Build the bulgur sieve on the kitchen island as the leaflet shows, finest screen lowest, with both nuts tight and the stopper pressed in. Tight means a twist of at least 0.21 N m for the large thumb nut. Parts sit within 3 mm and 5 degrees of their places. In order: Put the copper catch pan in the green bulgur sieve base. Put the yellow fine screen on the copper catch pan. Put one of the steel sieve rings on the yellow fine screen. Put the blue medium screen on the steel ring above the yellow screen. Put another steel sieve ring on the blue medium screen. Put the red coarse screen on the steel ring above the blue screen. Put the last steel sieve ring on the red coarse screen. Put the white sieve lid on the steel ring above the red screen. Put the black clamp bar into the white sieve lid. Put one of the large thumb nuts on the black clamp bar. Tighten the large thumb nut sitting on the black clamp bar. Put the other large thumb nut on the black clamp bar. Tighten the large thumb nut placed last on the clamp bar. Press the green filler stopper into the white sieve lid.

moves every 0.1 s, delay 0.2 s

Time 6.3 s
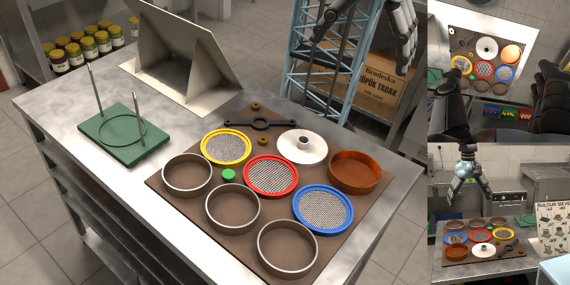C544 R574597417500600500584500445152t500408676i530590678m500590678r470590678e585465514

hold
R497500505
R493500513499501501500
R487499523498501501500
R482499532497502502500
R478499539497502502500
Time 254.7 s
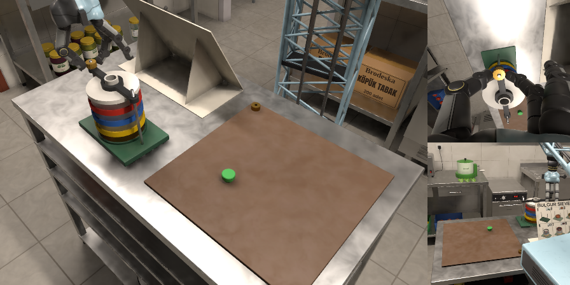C544 R419629461500600501584499554026t500475676i530601674m500524678r470595676e525515475

Rt500497500i500518488m500502500r500520488
Ri500516489r500518488
R500498500500495500500i500512490r500514490
R499496500500488500500i500507494r500510493
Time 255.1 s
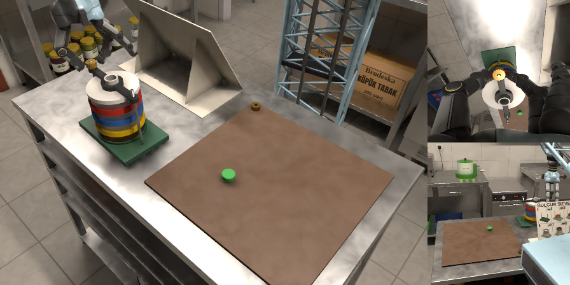C544 R419629461500600501584499554034t500470676i530614666m500528678r470611667e525515475

R499496500500480500500i500505496r500506495
R500498501500474500500
R501499501499466500500i500501499r500502498
R501499500499458500500r500504496
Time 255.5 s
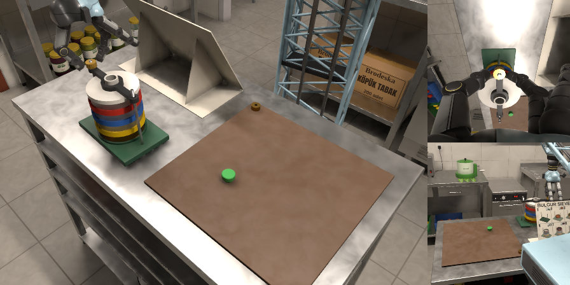C544 R419628461500600501572499569034t500470676i530624657m500528678r470622659e524514477

R500499500500453500500
R500500500500452500500i500503497
R500500499500451500500
R500500501500451500500r500505496e492492512
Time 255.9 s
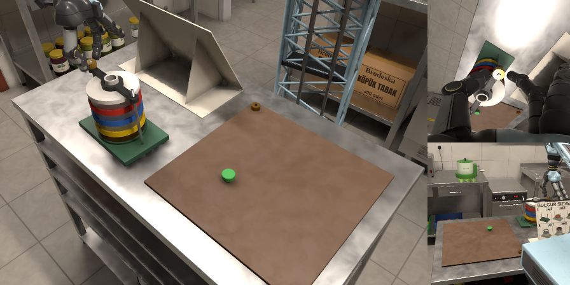C544 R419628461500600501522499598034t500470676i530621660m500528678r470622660e522509481

R500500500500451499500
R500499500499452499500r500503497
R500499500499452500500i500504496
R500499501499452500500
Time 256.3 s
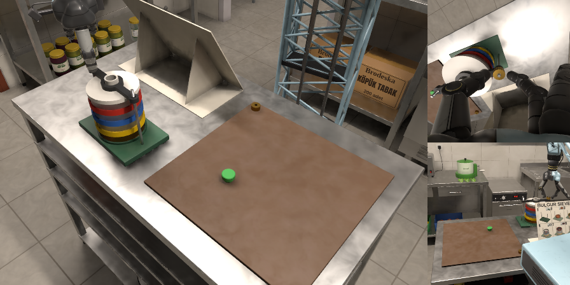C544 R420629461501600501455500589034t500470676i530622660m500528678r470625657e518506486

R501499500500451500500
R501500500500450500500
R501500501500449500500
R501500500499449499500
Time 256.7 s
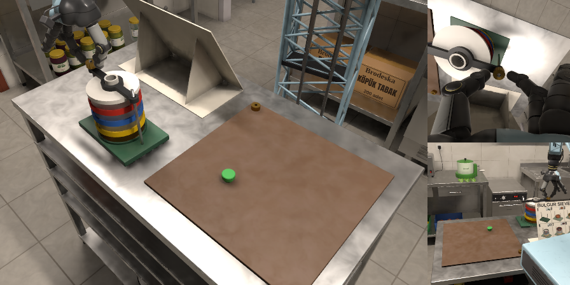C544 R420628461500600500409500541034t500470676i530622659m500528678r470625656e515502493

R500499500500449499500
R499500501500450500500
R500500500499449500500
R500500501499449500500
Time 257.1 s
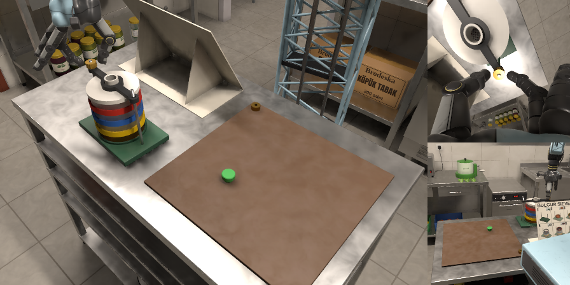C544 R420628461501600501404501471034t500470676i530622660m500528678r470625656e510500500

R500499501500449500500
R500499500500449500500e491499514
R500499499500452499500
R500500500500463499500
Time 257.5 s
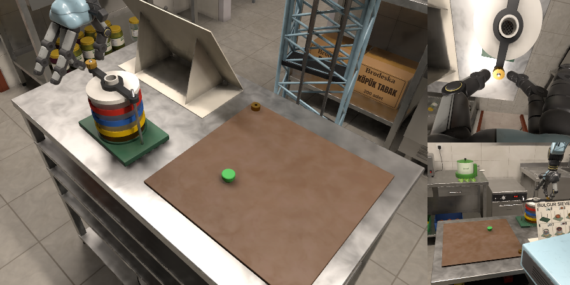C544 R419628461500600500447501415034t500470676i530622660m500528678r470625656e506498508

R499501501500473500500
R501503500499480500500
R501504499500484500500
R500504500500491500500
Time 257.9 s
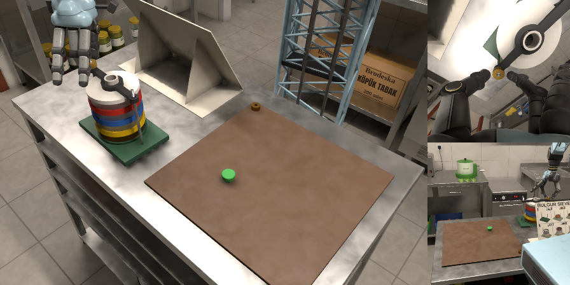C544 R419628461501600501494501400034t500470676i530622660m500528678r470625656e503498512

hold
R500500500
hold
hold
